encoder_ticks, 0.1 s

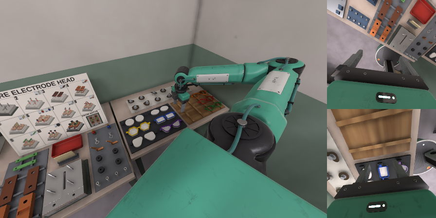R joints 78 98 -91 121 -95 78 -46, 378 -522 69, 0 0 -100, -94 34 0, 68. L joints 86 51 -59 118 101 -115 68, 478 249 291, 0 0 -100, 0 -100 0, 110. Torso joints 612. Base. Head -49 45. Camera 106 -62 581, 46 -53 -71, -76 -65 0
2940,3160,1011,3425,963,2941,1523,68,3023,2631,1375,3389,3198,736,2826,110,612,0,0,2048,1486,2565

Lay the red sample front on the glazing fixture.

2963,3218,986,3378,979,2934,1417,68,3021,2631,1374,3389,3196,736,2825,110,613,0,0,2048,1486,2565
